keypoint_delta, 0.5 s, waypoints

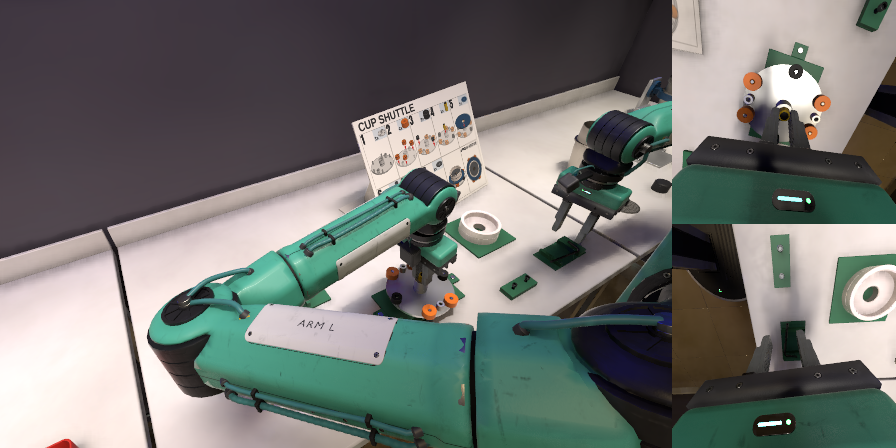R 478 490 572, 0 100 0, -61 0 79, 36. L 171 540 494, 14 98 11, 61 0 -79, 15. Base. Camera 1471, 0 64 77, 100 0 0

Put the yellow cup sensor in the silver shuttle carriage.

R500500500500500501499500500 L501506501495500502501500494
